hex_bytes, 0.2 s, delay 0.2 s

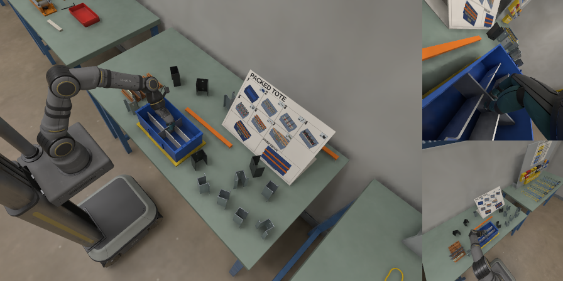R -185 974 670, -6 100 -5, 64 0 -77, 0, tips 12 34 105, 17 44 105, 4 45 105. Base. Camera 1031, 0 85 52, 100 0 0

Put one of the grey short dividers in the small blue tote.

7FB7F8810800800800FFF80080080080780C80C800800800800800800
